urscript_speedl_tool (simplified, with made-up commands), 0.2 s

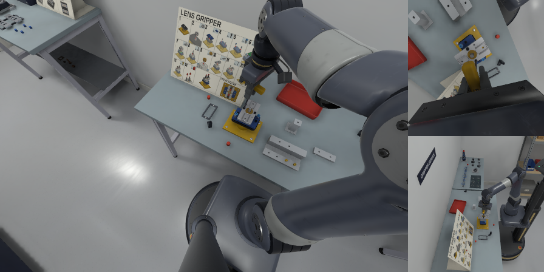R 159 404 359, 0 100 0, -73 0 -68, 17. Base. Head 30 64. Camera 611, 0 90 44, 100 0 0

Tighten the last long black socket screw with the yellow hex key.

speedl(in_tool([0.000, 0.000, 0.000, -0.01, -0.01, 0.02]), a=5)
rq_move(255)
set_base([0.000, 0.000, 0.00])
set_head([0.00, 0.00])
